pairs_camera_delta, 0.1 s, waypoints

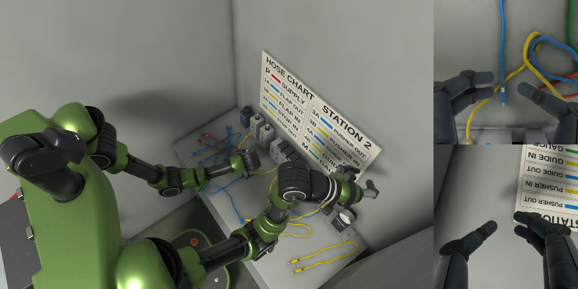R 386 92 735, 74 -12 66, -63 -48 62, 24, tips 0 -21 145, 12 20 147, -12 20 147. L 128 128 1351, 10 52 85, -45 -74 50, 29, tips 0 24 129, 12 -23 130, -12 -22 130. Base. Camera 1277, -10 -52 -85

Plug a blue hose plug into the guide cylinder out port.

R: position x=+0 y=+0 z=-1 rotation rx=-0.3 ry=-0.2 rz=+0.3 grip=-1 thumb thumb_x=+0 thumb_y=+1 thumb_z=+0 index index_x=+0 index_y=+0 index_z=+0 middle middle_x=+0 middle_y=+0 middle_z=+0 | L: position x=+0 y=+1 z=+2 rotation rx=+0.1 ry=-0.2 rz=-0.4 grip=-2 thumb thumb_x=+0 thumb_y=-2 thumb_z=+0 index index_x=+0 index_y=+2 index_z=+0 middle middle_x=+0 middle_y=+2 middle_z=+0 | base forward=+0 left=+0 turn_left=+0.0
